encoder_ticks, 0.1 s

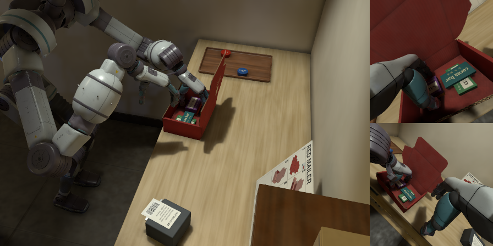R joints 73 48 -25 133 54 -101 38, 618 -201 1030, 0 0 -100, 97 25 0, 101, tips 22 -2 154, 30 118 155, 6 119 155. L joints 70 24 -45 113 21 -95 45, 719 20 851, 0 0 -100, -100 10 0, 79, tips 21 -8 153, 29 -107 155, 6 -108 155. Torso joints 403. Base. Camera 969 -1324 1979, -15 72 -67, 97 23 2
2879,2589,1758,3559,2667,900,2483,101,22,-2,154,30,118,155,6,119,155,2841,2320,1535,3338,2291,967,2565,79,21,-8,153,29,-107,155,6,-108,155,403,0,0,2048

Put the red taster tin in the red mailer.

2879,2589,1758,3559,2667,900,2483,101,22,-2,154,30,119,155,6,119,155,2846,2318,1538,3341,2295,959,2564,79,21,-8,153,29,-107,154,6,-108,155,403,0,0,2048
